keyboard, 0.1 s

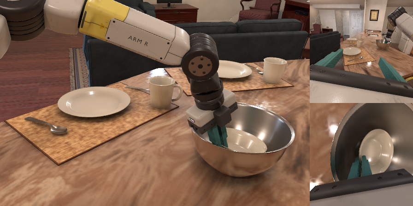R 173 419 636, 31 93 19, 79 -36 50, 7. L -697 224 600, 88 11 46, 44 17 -88, 110. Camera 497, 1 43 90, 100 -2 0

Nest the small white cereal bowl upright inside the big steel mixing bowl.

R> f5 x6
